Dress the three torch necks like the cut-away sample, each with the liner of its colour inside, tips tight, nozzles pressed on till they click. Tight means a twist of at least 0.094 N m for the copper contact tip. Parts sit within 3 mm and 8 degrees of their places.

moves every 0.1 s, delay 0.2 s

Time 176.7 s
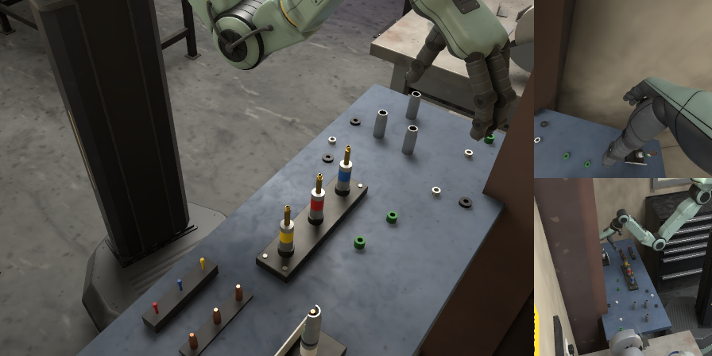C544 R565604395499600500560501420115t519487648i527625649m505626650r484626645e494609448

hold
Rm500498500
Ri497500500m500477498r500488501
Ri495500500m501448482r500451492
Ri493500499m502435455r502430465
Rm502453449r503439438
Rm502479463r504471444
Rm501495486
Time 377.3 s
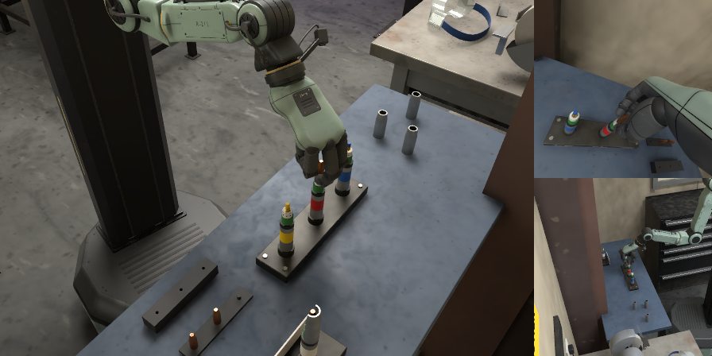C544 R524652410505600504556500417015t520540649i531573650m508573650r487549580e438614487

R499500499499470498500
R500500499499470498500
R500500499499470499500
R499500499498469499500
R500500499498466499500
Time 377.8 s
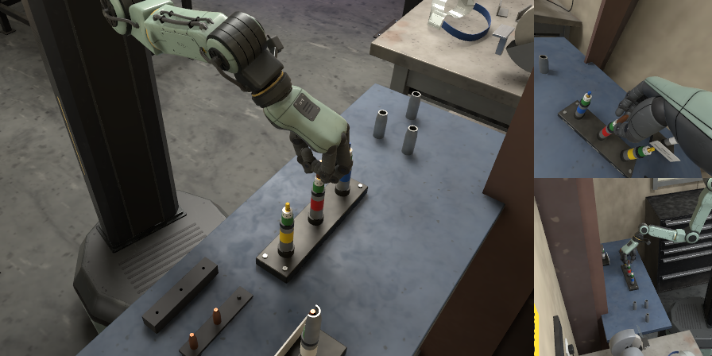C544 R524652410506600503592496461014t520540649i531573650m508573650r487549580e437613482

R500500499499464499500
R499500498499463499500
R500500498499461499500
R500500498498460499500
R501499499498458499500
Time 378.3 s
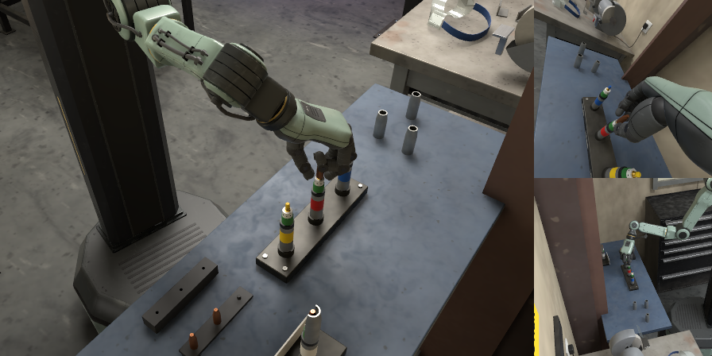C544 R523653409506600502596494527014t520540649i531573650m508573650r487549580e444608468

R501499500498457500500
R501498500498457500500
R501499500498458500500
R501499500498459500500t500501500m500499500
R501498500498465500500t500505500i500496500m500495500
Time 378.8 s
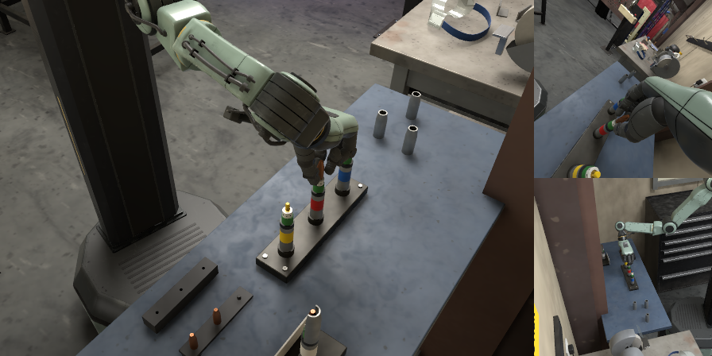C544 R524653409507600502547495588014t520540649i531573650m508573650r487549580e458595449

R501498501499473500500t500505500i500495500m500495500
R500499501499484501500t500505500i500495500m500494500
Ri500495500m500494500
Rt500500499i500495500m500494500
Rt500505498i500499499m499498498
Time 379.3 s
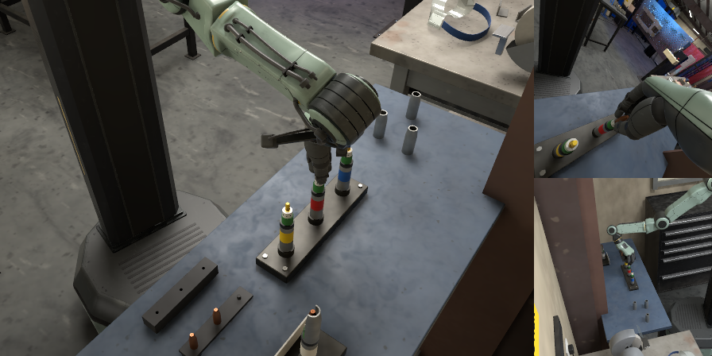C544 R524652409507600503499497600005t520544649i531568650m509567650r487549580e471581441

Rt501511496i499498498m499497497r500500497
R500501499501513501500t501514496i499497498m499496497r500500496
R499500500502530501500
R498500501502539501500t501512497i499494498r500500497
R498500502503541501500t502512496i498492497r500500497
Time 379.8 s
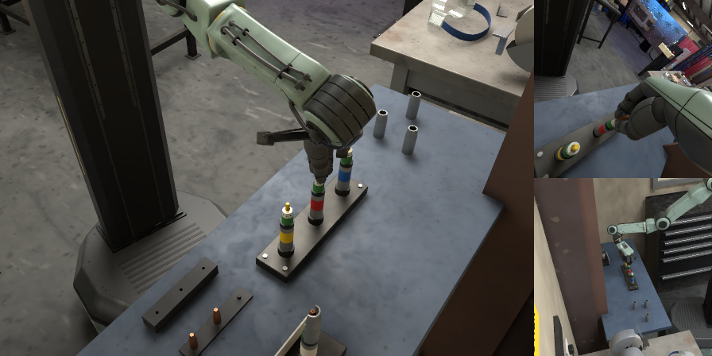C544 R524652408506600503514497599000t520546648i531568650m508564649r487549577e470582441

R499500502503542501500m500497498r500500497
R499501503503542501500t503513496r500500497
R499500503502543500500r500501497
R499500503502543500500
R500500503502541501500r500501497
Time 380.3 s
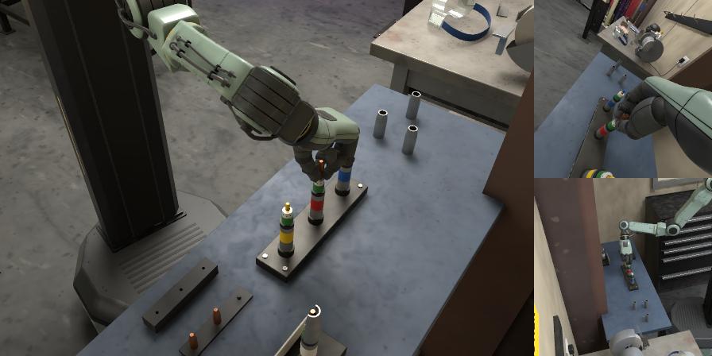C544 R523652409505600503580494560000t519547648i531567649m508563648r487549572e454599454

R500500503503540501500
R501500503502538500500m500497500r500501497
R501500503501536500500
R501500503502534501500
R501500502502532501500
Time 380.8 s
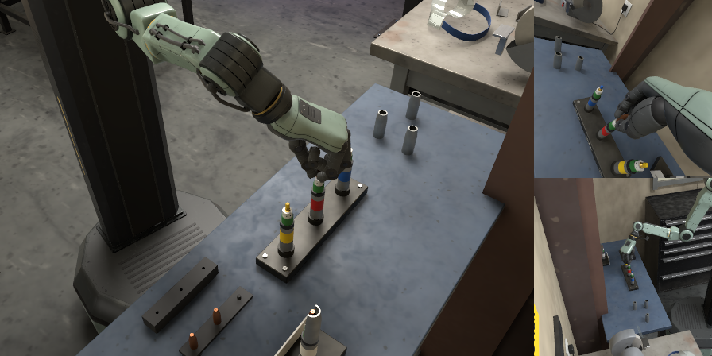C544 R523652409505600504599495489000t519547648i531567649m508563649r487551568e441610473

R502500502501531501500
R502499502501530501500
R502499502501529501500
R502500501501530501500
R502500501501530501500
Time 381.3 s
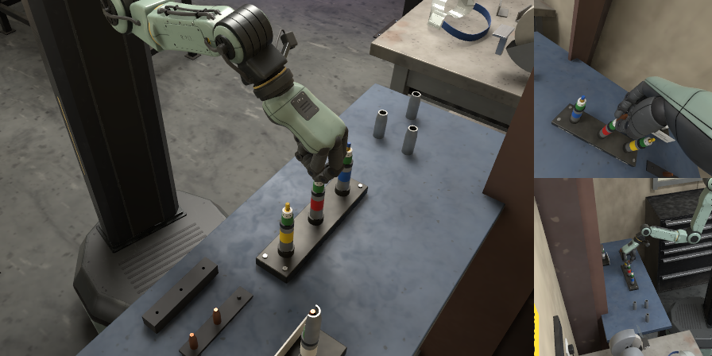C544 R523652410505600504576499435000t519547648i531567650m508563649r487551568e436614485

R502500501502529501500
R502500501502530501500
R502500500502532501500i498491497m500498499r500501500
R502499500502534502500
R502499500502535502500
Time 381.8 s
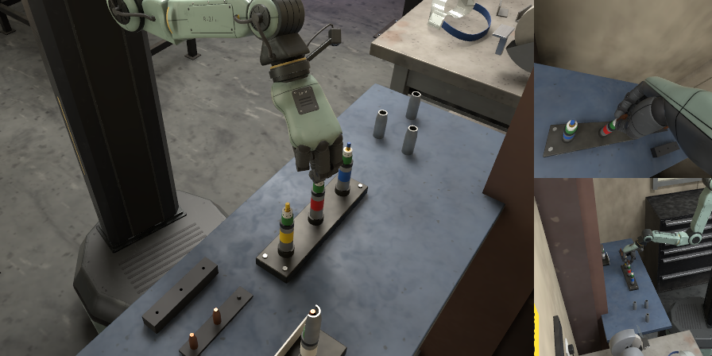C544 R524652411506600504528502404000t519547648i531567650m508563649r487551568e439613487

R502500500502538502500
R502500500502540502500
R502500499503541502500
R501500499503542502500
R501500499503538503500t502506498i499496499m500499500
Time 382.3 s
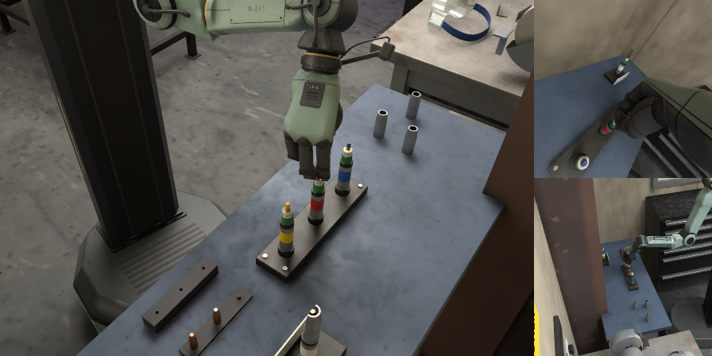C544 R525652411507600504459506409000t519547648i531567650m508563649r487552567e454609482

R501500499503529503500t500501500i500501500m500500501
R500500499502518501500t500499500m500501500
R499500498501508501500i500501500
R498500498500493500500t500500499i500501500m500502500
R499501499499474499500t501500499i500502500m500503500
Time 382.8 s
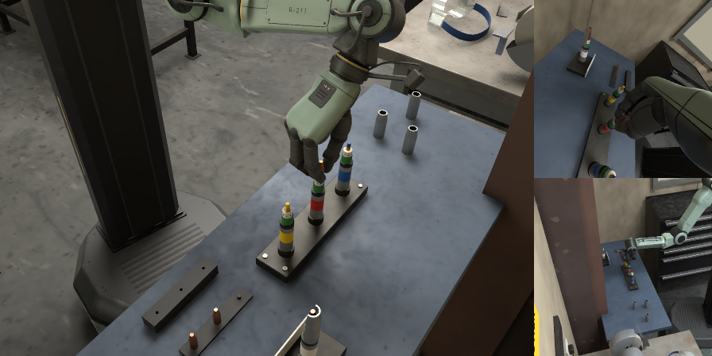C544 R525652410507600504418508443002t519545649i531568650m507563649r487552567e469600473

R499500500498462499500t501496500i500505500m500508501r500500501
R498499500497458498500t501495500i500505500m501511501r500498505
R499500500497458498500t500495500m501511501r500497508
R499501501497460498500t500498500i500501500m501504500r500497508
R499500501497462498500i500499500r500499506
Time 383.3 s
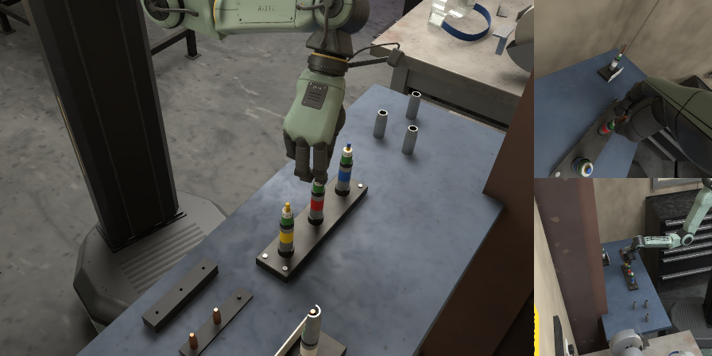C544 R524652410506600505462507408013t519541648i531573650m508572649r487550570e458607479

R498500501497464498500m500498500r500500504
R498500500497466498500r500500503
R499500499498468498500
R499500499498469498500
R499501499498469498500
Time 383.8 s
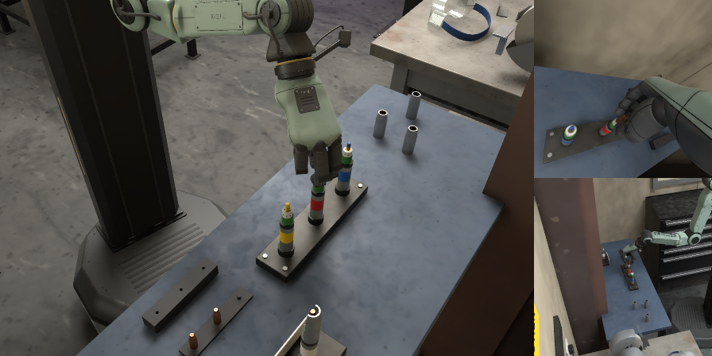C544 R524652410505600504530502405015t519539649i531573650m508573649r487549579e441613486

R499500499498470498500
R499499499498471498500
R499500499498471498500
R499500499499470498500
R500500499499469499500
